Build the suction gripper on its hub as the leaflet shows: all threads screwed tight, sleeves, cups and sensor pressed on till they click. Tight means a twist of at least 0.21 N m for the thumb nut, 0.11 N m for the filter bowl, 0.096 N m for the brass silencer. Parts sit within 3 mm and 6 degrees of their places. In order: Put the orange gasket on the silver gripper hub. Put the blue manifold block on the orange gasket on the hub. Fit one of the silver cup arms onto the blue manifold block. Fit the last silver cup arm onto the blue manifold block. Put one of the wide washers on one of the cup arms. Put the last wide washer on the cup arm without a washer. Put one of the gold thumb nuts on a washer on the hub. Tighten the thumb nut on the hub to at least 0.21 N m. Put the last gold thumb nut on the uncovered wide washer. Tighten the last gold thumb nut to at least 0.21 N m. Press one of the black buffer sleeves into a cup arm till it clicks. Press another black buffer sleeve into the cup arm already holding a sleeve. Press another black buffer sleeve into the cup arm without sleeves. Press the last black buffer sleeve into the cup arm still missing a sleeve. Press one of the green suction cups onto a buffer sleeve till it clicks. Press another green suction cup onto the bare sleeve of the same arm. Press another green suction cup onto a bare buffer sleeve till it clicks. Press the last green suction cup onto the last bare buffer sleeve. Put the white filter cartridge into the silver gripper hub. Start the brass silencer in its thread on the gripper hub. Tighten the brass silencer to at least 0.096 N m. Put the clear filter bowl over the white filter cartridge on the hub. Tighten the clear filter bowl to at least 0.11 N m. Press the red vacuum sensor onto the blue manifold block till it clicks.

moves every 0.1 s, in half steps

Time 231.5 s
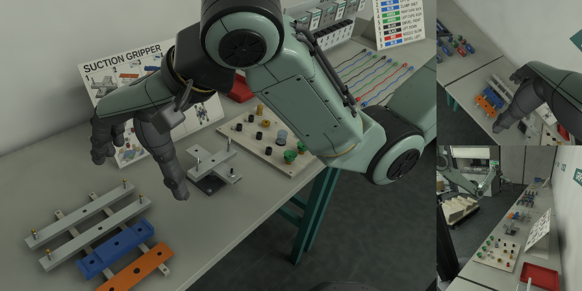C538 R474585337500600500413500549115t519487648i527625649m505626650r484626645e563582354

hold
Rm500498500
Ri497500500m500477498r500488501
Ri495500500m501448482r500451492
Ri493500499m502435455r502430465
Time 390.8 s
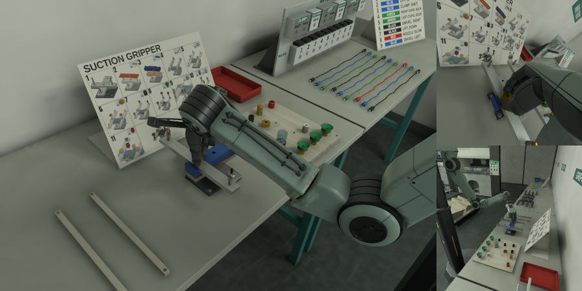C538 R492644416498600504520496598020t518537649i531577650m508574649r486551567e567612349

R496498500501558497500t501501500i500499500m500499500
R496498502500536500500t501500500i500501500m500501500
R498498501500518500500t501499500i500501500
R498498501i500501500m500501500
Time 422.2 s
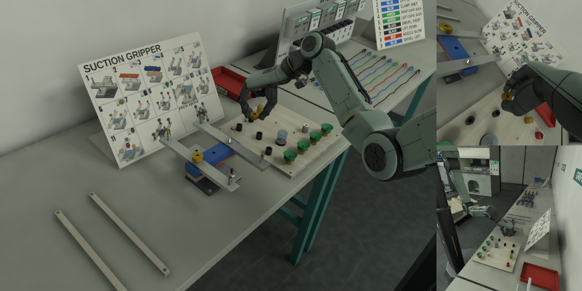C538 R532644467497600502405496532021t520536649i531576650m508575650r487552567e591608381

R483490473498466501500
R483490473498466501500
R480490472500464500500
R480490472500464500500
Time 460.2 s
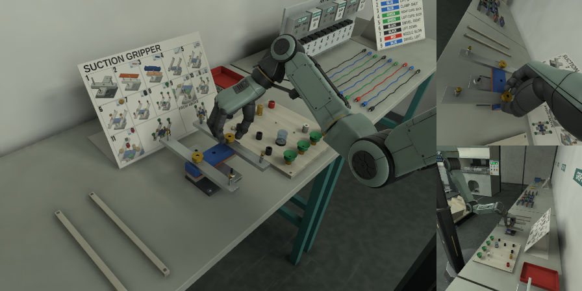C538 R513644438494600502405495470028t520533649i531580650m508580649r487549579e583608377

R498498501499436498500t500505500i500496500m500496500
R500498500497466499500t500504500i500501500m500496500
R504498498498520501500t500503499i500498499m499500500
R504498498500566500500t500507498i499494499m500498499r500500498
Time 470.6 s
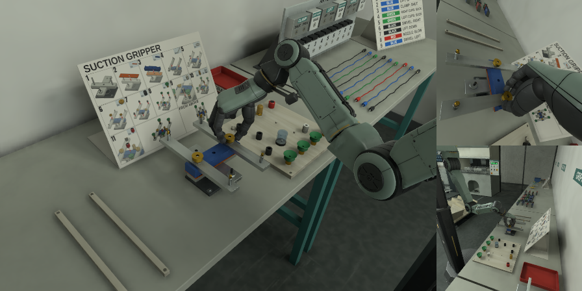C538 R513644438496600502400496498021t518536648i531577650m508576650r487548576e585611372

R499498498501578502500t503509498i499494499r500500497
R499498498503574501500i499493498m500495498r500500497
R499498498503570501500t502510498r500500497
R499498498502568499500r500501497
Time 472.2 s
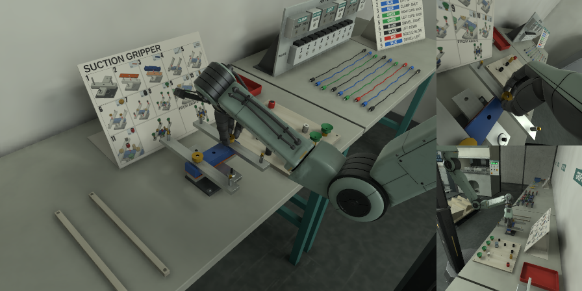C538 R512644438505600503549495587022t519536649i531577650m508576650r487552567e568610359

R500498500500524500500
Rt501499500i500501500m500501500
Ri500501500m500501500
Rt501497500i500503500m500503500
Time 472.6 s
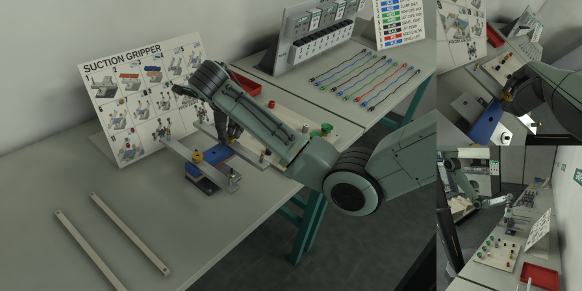C538 R512644438505600502555495583025t519534649i531579650m508577650r487552567e565608361

Rt500496500i500504500m500504500
Rr500500501
R500500500500498500500m500502500r500498506
R500500500500470500500m500501500r500497508
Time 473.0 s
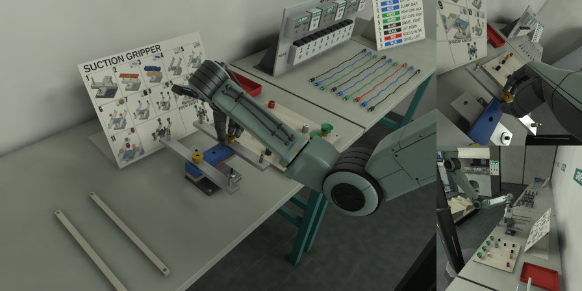C538 R512644438505600502554495584032t519530649i531582650m508581650r487551569e565608361

R502500499500436500500t501500500i499500500r500497508
R504500498500420500500m500501500r500499506
R504498498500418500500r500500504
R503498501501422502500r500500503
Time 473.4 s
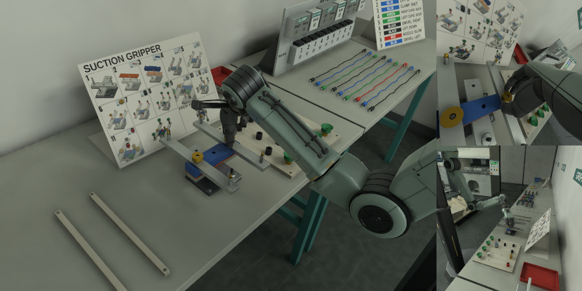C538 R513644437504600504495496600033t520530649i530582650m508582650r487549578e578615354

R503500501501426502500
R503500501501432502500
R503500501499434503500
R503500501499434503500
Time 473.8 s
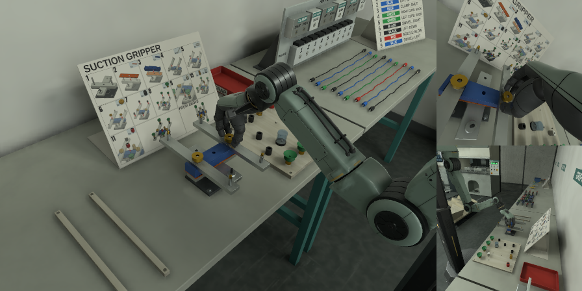C538 R513644437501600505446496584033t520530649i530582650m508582650r487548579e587618353

R503498501501432502500
R501498502501432502500
R502500504499434503500
R502500504498434501500
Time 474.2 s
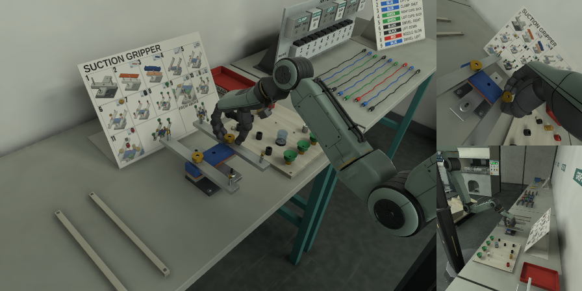C538 R513644438498600505412496547033t520530649i530582650m508582650r487548579e589617357

R502498504498432501500
R501498502498428501500
R501500502498424501500
R500500504500422500500t500502500i500497500m500499500
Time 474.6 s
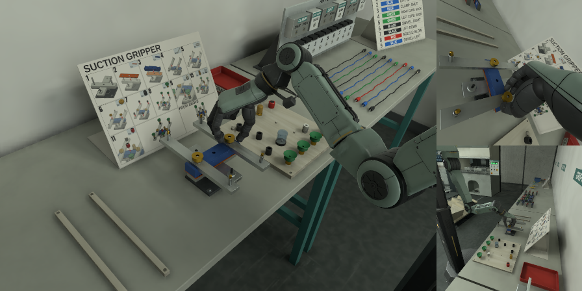C538 R513644438495600504400496493033t520530649i530582650m508582650r487548579e586613369

R500498504500418500500t500505500i500494500m500495500
R499498503497416499500t500508500i500491500m500492500
R499498503497424499500t500510500m500490500
R501500502498444501500t500502499i500497499m500500499
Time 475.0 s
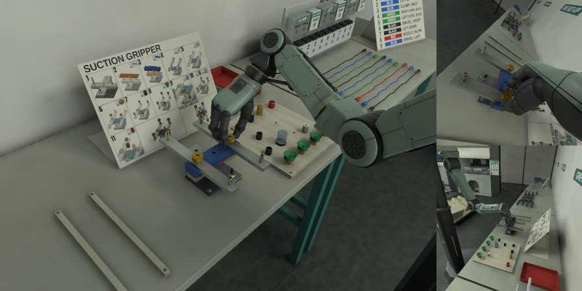C538 R513644438494600500421496439022t520536650i531577651m509576651r487548579e578602385

R502500499498486501500t500514495i499493497m499497497r500500498
R502502499499540498500t502525490i498487494m499491494r500500496
R502500499499574498500t503530488i498484494m499487494
R501498497500584500500m500489496r500500496
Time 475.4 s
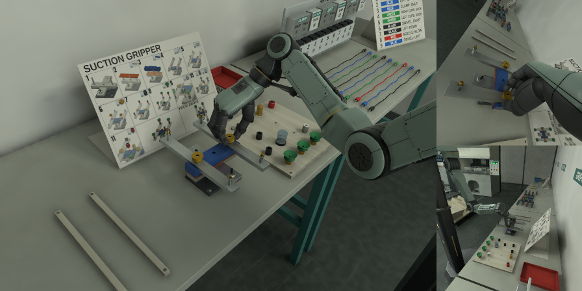C538 R513645438495600501405496469018t519539647i532576650m508576648r487548576e581606380

R498498496501584502500i497483495m500488496r500500497
R498498496503580501500r500500497
R499498498503576501500t505528489r500501497
R499500498502572499500
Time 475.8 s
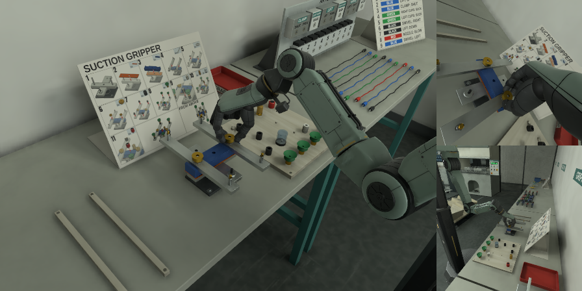C538 R513645438497600504404496528018t518538648i532576650m508575649r487549572e588615364

R497498499502570499500i496483494m499488495r500501497
R497500499502566499500
R497500499502566499500t507529489r500501497
R498498501502566499500
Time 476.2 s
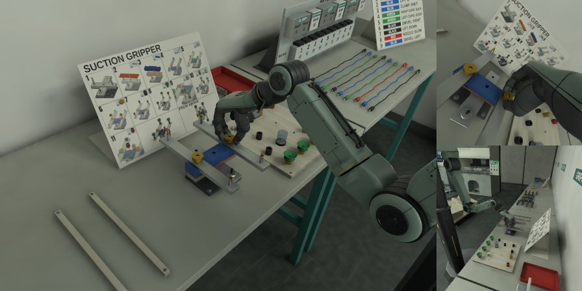C538 R513645438499600505430496572018t517538647i532575650m508575649r487550569e589618355

R498498501502566499500
R498498501500566500500t509529489r499502499
R498500501500566500500
R498498501502568499500
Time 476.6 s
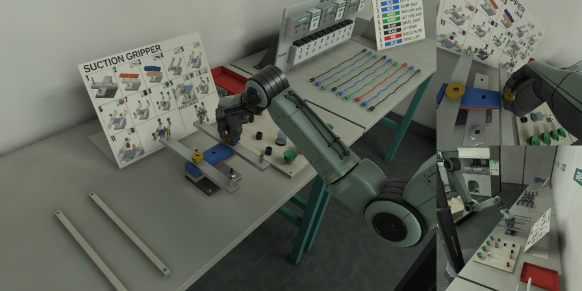C538 R512645437501600505473496596017t515538647i532575650m508576649r486552567e585618352

R501498502501570497500
R501500502499576498500t513529489
R501498502499580498500
R496498500500574500500
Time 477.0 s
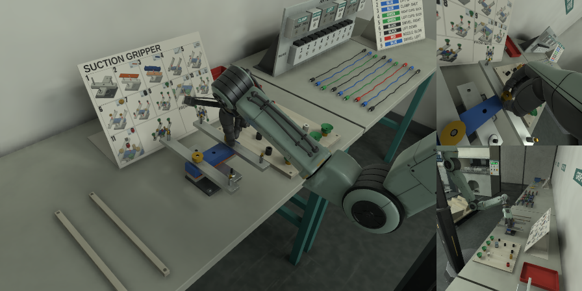C538 R513645438504600504522496597015t513539647i532575650m507571647r486552567e574614356

R494498501500556500500t516529489i496482493m500493497
R494498501499534498500t519529489
R496498500499518498500
Rt522529489
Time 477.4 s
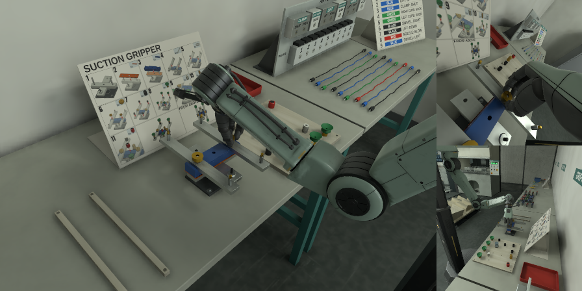C538 R513645438505600503550495587014t510540646i532575649m508572647r486552567e567610359

R496498500498504501500
Rt523529488i496482493
Rt524529488
hold
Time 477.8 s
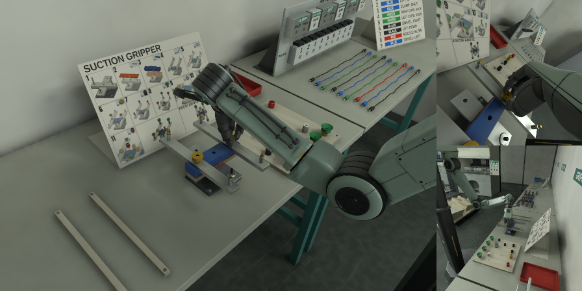C538 R513645437505600503550495586014t511540646i532575650m508572647r486552567e567610359

R500500500500500500500
hold
Rt524529488i495480492
hold
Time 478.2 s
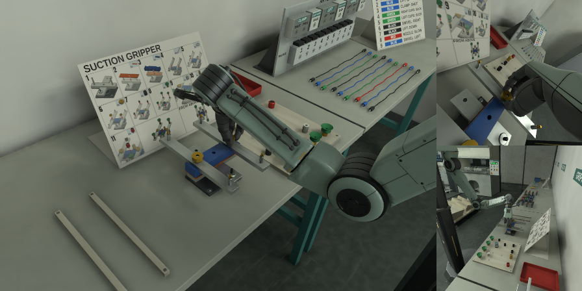C538 R513645437505600504549494587014t512540647i532575650m508572647r486552567e567610359

R500500500500500500500
hold
hold
hold
R500500500500500500500
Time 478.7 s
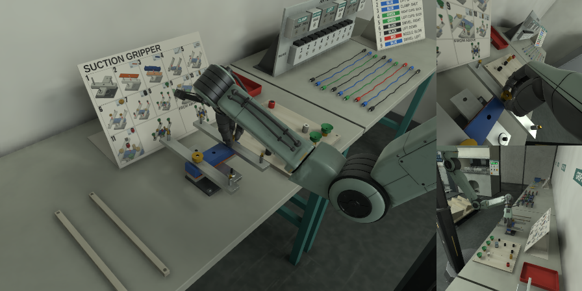C538 R513645437505600504548494587015t513540647i532576650m508571647r486552567e568610359

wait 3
Rt516527490i496481493m500495498
Rt510512497i498491497m500498499
Rt500499500i500501500m500501500
hold
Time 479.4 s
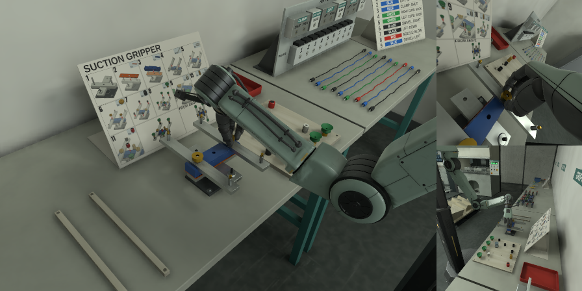C538 R513645437505600504547494588016t512539647i533577650m508572648r486552567e568610358

Rt501499500
Rt502499500i499500500m500501500
Rt502499500i500502500m500502500
Rt503494501i500506500m500507501r500499502
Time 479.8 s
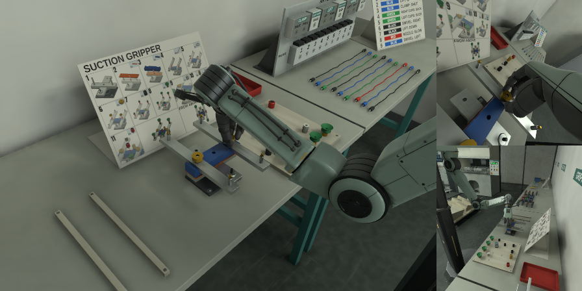C538 R513645437505600504548494587021t512536647i532579650m508574647r486552567e568610359

Rt506491501i499507499m500509501r500498506
Rt508491502i499504500m500507502
Rt505496501i499500500r501499506
Rt502500500r501499506
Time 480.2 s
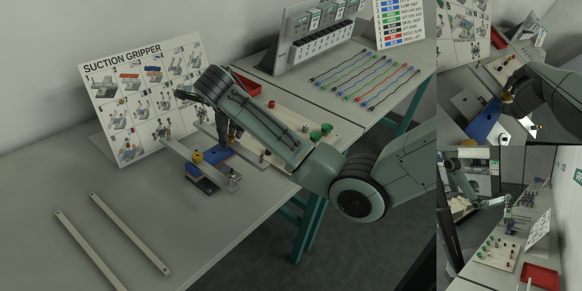C538 R513645437505600504548494587036t519528649i531584650m508582650r486550574e568610359

Rt500502500m500501500r501499506
Rr500499504
hold
hold
R496486505498506501500
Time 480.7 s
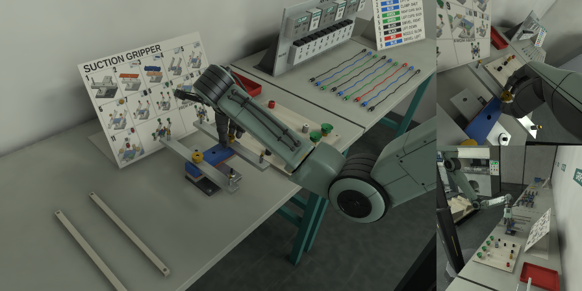C538 R513645437505600504548494587034t519530649i531583650m508583649r487549579e568610359

R488466511496512502500t500499500i500501500m500501500
R471464527495520503500t500498500i500502500m500502500
R455474547496528505500
R451490553496528505500t500498500
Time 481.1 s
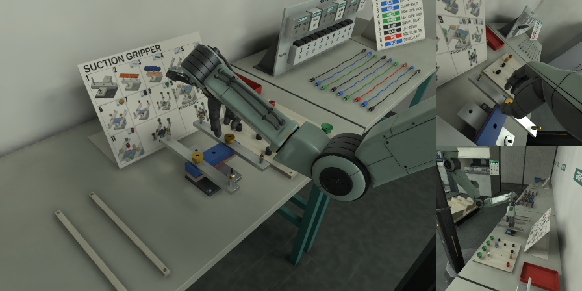C538 R507638443503600500561498579037t519528649i531585650m508584649r487549579e558602367

R457510548496526505500
R468522533498522505500
R484522517500512504500
R494520506
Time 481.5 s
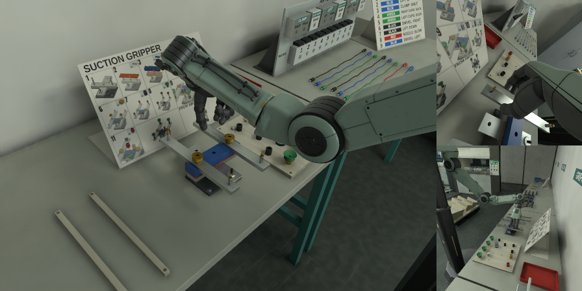C538 R500642451500600498573502569039t519527649i531585650m508585649r487549579e549591376

R498512501
hold
R500502500
hold
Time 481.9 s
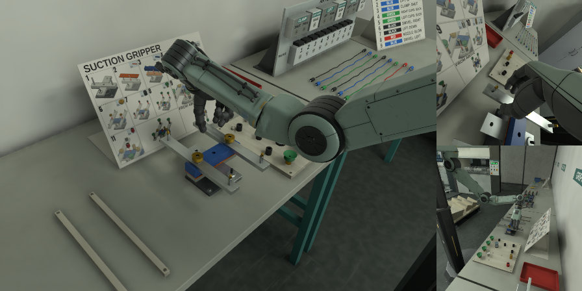C538 R499644451499600498573502569039t519527649i531585650m508585649r487549579e549591376

hold
hold
R500508500
R500518500
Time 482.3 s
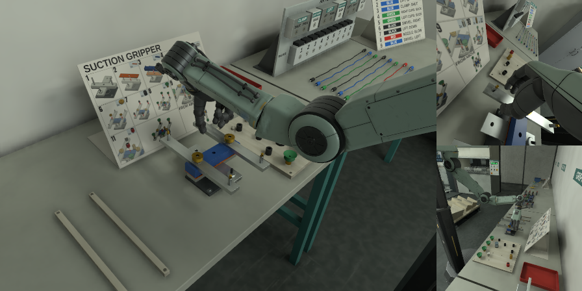C538 R499645451499600498573502569039t519527649i531585650m508585649r487549579e549591376

R500522500
R500518500
R500510500
hold
